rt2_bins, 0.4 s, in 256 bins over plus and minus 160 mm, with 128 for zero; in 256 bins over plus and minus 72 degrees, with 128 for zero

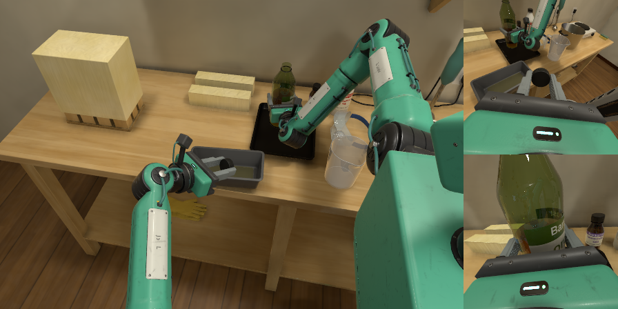R 331 -777 128, 28 -96 0, -96 -28 0, 80. L 439 -303 253, -59 -70 -41, -77 64 0, 36. Camera 313 222 893, 14 -66 -74, -98 -20 -1

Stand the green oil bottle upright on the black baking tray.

0 128 128 119 128 128 128 92 128 128 128 128 128 128 194
